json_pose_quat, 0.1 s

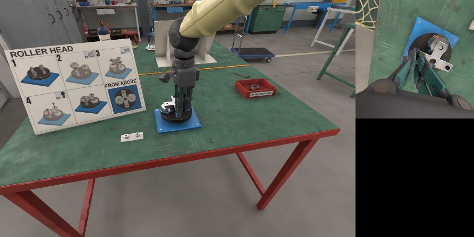R 624 -101 920, 0 0 -100, 99 17 0, 8. Camera 135 -13 1264, 76 -11 -64, -14 -99 0
{"arm": {"position": [0.624, -0.101, 0.920], "rotation": [0.002, 0.645, 0.764, -0.001], "gripper": 0.008}}

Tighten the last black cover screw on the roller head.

{"arm": {"position": [0.623, -0.100, 0.921], "rotation": [0.001, 0.647, 0.762, 0.001], "gripper": 0.000}}
